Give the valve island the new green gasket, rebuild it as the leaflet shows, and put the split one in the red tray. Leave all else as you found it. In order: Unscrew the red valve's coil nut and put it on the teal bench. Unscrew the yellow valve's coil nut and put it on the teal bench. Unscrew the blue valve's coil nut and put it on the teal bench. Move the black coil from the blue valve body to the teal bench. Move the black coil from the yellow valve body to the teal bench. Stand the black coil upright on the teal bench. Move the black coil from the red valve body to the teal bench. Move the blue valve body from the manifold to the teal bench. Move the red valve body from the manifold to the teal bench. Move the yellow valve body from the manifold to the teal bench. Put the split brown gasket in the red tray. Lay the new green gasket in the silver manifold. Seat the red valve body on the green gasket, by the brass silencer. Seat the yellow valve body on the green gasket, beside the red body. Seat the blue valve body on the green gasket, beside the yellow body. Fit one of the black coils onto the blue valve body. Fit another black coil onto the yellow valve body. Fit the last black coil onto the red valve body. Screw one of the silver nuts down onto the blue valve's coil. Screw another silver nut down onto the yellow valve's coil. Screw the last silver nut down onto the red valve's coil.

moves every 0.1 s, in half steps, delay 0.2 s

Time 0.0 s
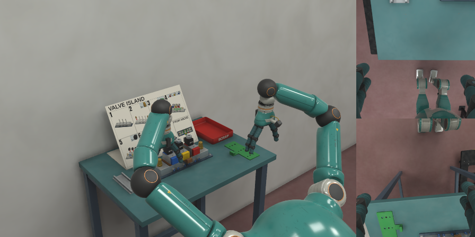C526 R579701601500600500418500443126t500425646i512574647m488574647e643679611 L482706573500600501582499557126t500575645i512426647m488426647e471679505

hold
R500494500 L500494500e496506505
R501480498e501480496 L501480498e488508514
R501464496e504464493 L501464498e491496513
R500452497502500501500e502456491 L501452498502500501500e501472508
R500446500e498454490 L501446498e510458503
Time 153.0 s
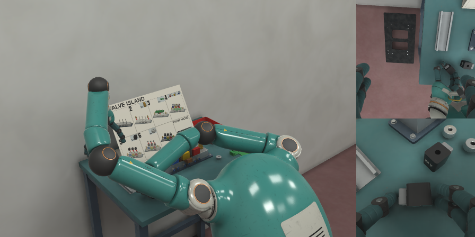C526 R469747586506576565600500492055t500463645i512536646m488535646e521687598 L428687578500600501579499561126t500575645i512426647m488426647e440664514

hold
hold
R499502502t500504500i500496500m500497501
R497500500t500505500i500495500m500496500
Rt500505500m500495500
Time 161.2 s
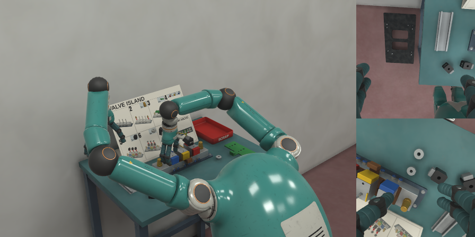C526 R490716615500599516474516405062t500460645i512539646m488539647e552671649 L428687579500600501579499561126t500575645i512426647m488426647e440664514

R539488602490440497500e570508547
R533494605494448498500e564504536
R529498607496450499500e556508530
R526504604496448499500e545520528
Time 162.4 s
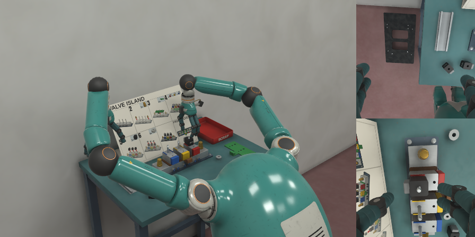C526 R506717661500600500561500421062t500460645i512539646m488539647e577679667 L428687579500600501579499561126t500575645i512426647m488426647e440664514

R500540500
R500540500t500505500i500495500m500495500
R500536500t500505500i500495500m500495500
R500528500t500505500i500495500m500495500
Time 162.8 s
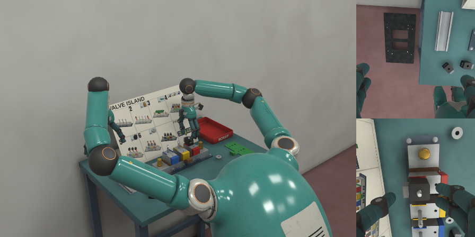C526 R506722661500600500561500421055t500463645i512536646m488536647e578682668 L428687579500600501579499561126t500575645i512426647m488426647e440664514

R500514500t500505500i500495500m500495500e504500501
R500504500t500505500i500495500m500495500
Rt500505500i500495500m500495500
Rt500502500i500499500m500498500
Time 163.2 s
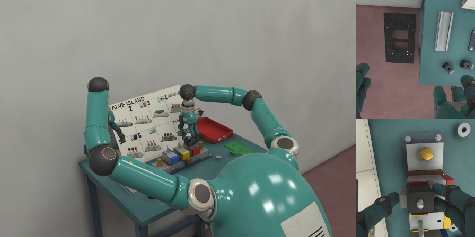C526 R506728661500600500561500421044t500469645i512530646m488530647e578684669 L428687579500600501579499561126t500575645i512426647m488426647e440664514

Rt500508498i500495499m500494499
Rt500514496i500490498m500490497
R500498500t500516495i500488497m500488497
R500484500t500516496i500487497m500487497
R500466500
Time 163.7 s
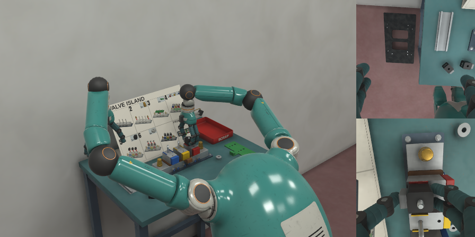C526 R506728661500600500561500421040t500471645i512529647m488528647e578684669 L428687579500600501579499561126t500575645i512426647m488426647e440664514

R500454500
R501448498
R503442497
R508444494e503460484
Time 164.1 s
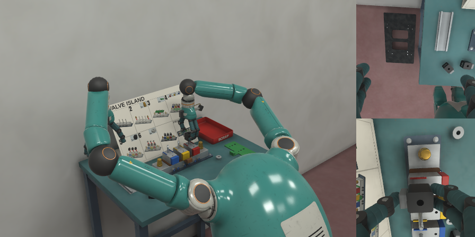C526 R506720661500600500561500421040t500472645i512528647m488528647e578682668 L428687579500600501579499561126t500575645i512426647m488426647e440664514

R528462482e528458489
R553484469e551476502
R571520461e568500513
R578550456e574516519
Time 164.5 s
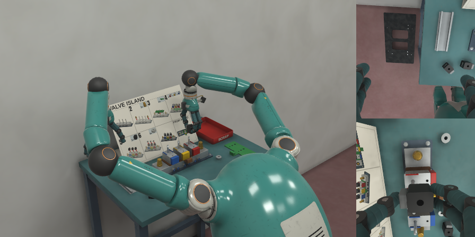C526 R512711657500600500561500421040t500472645i512528647m488528647e583674666 L428687579500600501579499561126t500575645i512426647m488426647e440664514

R575568456e568522516
R568572461
R556578469
R541580477
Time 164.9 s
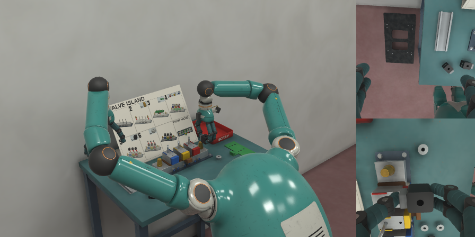C526 R528724648500600500561501421040t500472645i512528647m488528647e598678670 L428687579500600501579499561126t500575645i512426647m488426647e440664514

R524582484
R513576490
R507556495
R504534498
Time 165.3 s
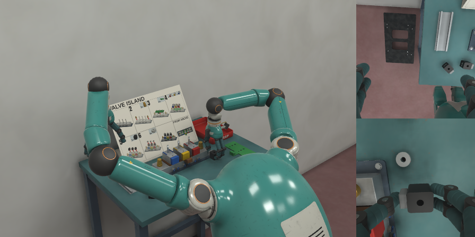C526 R534740645500600500561500421040t500472645i512528647m488528647e603684671 L428687579500600501579499561126t500575645i512426647m488426647e440664514

R500516500
hold
hold
hold
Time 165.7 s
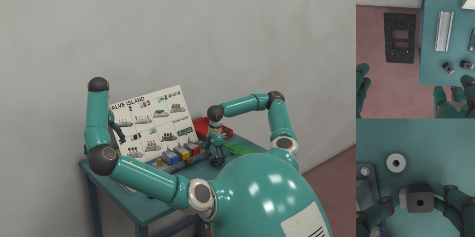C526 R535746644500600500561500421040t500472645i512528647m488528647e604688673 L428687579500600501579499561126t500575645i512426647m488426647e440664514

R500500500
R500502500
R500506500
R500508500
R500508500
R500508500
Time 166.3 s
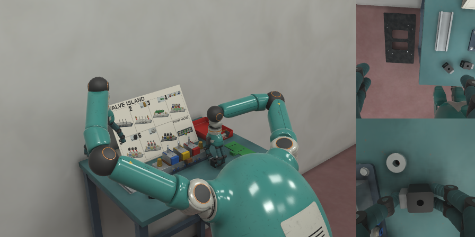C526 R535747644500600500561500421040t500472645i512528647m488528647e603688673 L428687579500600501579499561126t500575645i512426647m488426647e440664514

R500498500
R500498500
hold
hold
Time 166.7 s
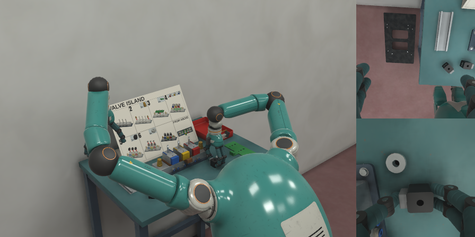C526 R535747644500600500561500421040t500472645i512528646m488528647e603688673 L428687579500600501579499561126t500575645i512426647m488426647e440664514

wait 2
Rt500508498i500494499m500493499
Rt500499500i500499500m500499500
Rt500498500i500501500m500501500
R500498500t500498500i500503500m500503500
R500488500t500497500i500504500m500504500
R500474500t500492500i500508500m500508500
R500458500t500491500i500508500m500508500
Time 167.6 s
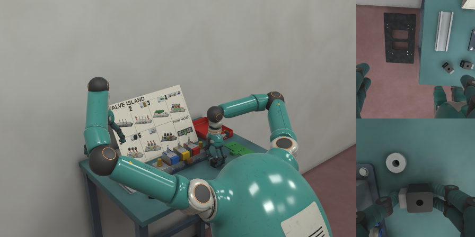C526 R535747644500600500561500421045t500469646i512531647m488531647e603688673 L428687579500600501579499561126t500575645i512426647m488426647e440664514

R500450500
R502456501
R502466501
R500482500
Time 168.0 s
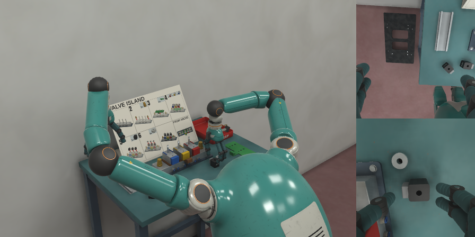C526 R535738644500600500561500421061t500460646i512538647m488538647e604684672 L428687579500600501579499561126t500575645i512426647m488426647e440664514

hold
hold
R497482500t500496500i500504500m500504500
R493462499t500488500i500513500m500513500
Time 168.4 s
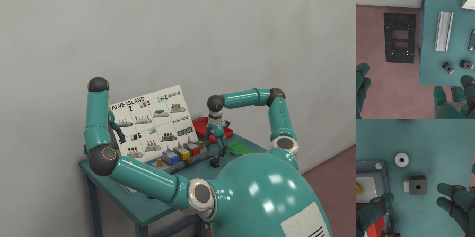C526 R535735644500600500561500421062t500460646i512539647m488539647e604684671 L428687579500600501579499561126t500575645i512426647m488426647e440664514

R479446497t500480500i500520500m500520500e477470490
R460438495
R431446491m500510499
R408462487
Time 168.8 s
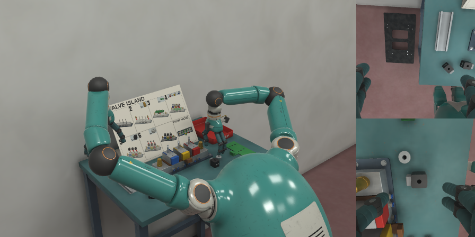C526 R531726644500600500561500421092t500445646i512554647m488554647e599678670 L428686579500600501579499561126t500575645i512426647m488426647e440664514

R395474487
R390478487i500501500e395484468
R390480487
R394486485
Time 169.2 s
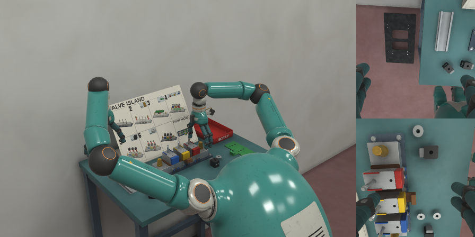C526 R511717641500600500561499421103t500439646i512559647m488560647e576675665 L428687579500600501579499561126t500575645i512426647m488426647e440664514

R405512487
R424538490
R456548496e468516488
R483544498e492512501
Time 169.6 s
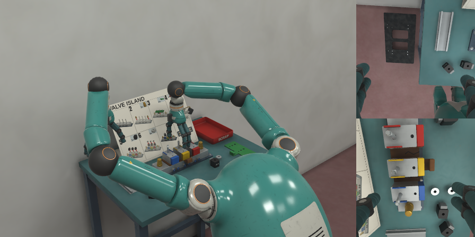C526 R490717639501600500561499421104t500439646i512560647m488560646e558677657 L428687579500600501579499561126t500575645i512426647m488426647e440664514

R497526500e500512506
hold
R500500500
hold
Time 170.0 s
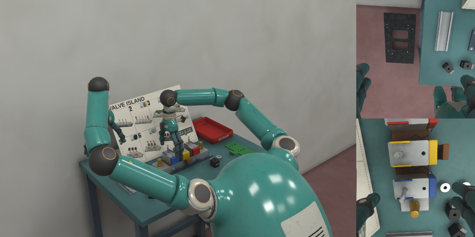C526 R486725638500600500561500421104t500439646i512560647m488560646e556679657 L428687579500600501579499561126t500575645i512426647m488426647e440664514

R500502500t500505500i500497500m500495500
R500514500t500512500i500489500m500488500
R500526500i500489500m500488500
R500538500t500508500i500489500m500488500
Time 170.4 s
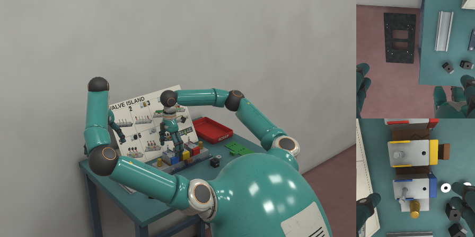C526 R486726638500600500561500421095t500444646i512556647m488555646e557680657 L428687579500600501579499561126t500575645i512426647m488426647e440664514

R502542501t500504500i500489500m500488500
R499536502500502500500t500504500i500490500m500495500
R500528500t500506500i500495500m500500501
R501516498500500500500t500508500i500501500m500501500
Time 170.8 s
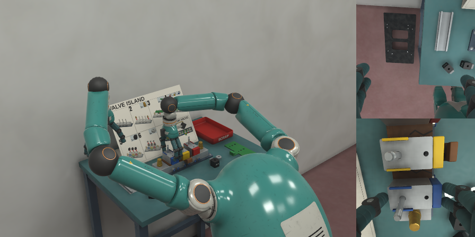C526 R486733638500600500561500421075t500452646i512544647m488544646e557683659 L428687579500600501579499561126t500575645i512426647m488426647e440664514

R503506497t500506500i500493500m500491500
Rt500516498i500483498m500483498
Rt500526496i500476496m500477497
Rt500527496i500479497m500480497
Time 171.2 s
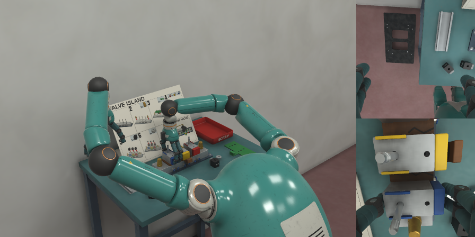C526 R486736638500600500560500420071t500453646i512542647m488542647e557685659 L428687579500600501579499561126t500575645i512426647m488426647e440664514

Rt500531494i500477496m500477496
R501498498
R501484498
R500468500t500529495e501480493
R500454500e501472490
R500446500e499474489
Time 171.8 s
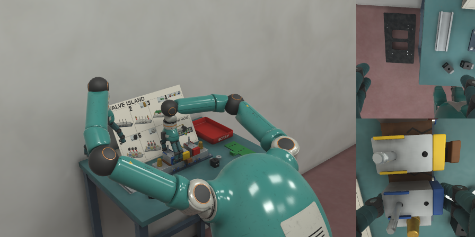C526 R486734638500600500561500420070t500454645i512541647m488541647e557683659 L428687579500600501579499561126t500575645i512426647m488426647e440664514

R500444500e498474487
R500444500e499474486
R501442498500498500500e497472485
R504446495
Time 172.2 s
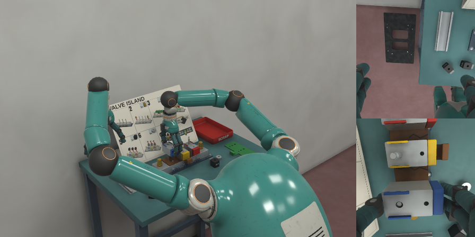C526 R486724638500600500560500420070t500454645i512541647m488541647e557679657 L428687579500600501579499561126t500575645i512426647m488426647e440664514

R516458485
R530480471
R548514454
R558548442e534506524
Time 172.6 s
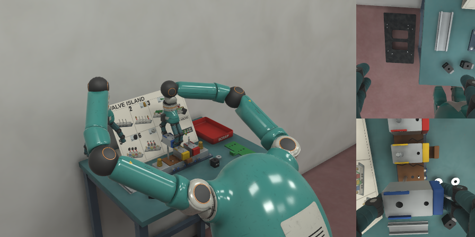C526 R488713636500600500561500421070t500454645i512541647m488541647e557674655 L428687579500600501579499561126t500575645i512426647m488426647e440664514

R563566439500502500500e532512525
R565568437e524516521
R562570437e518514516
R557570443
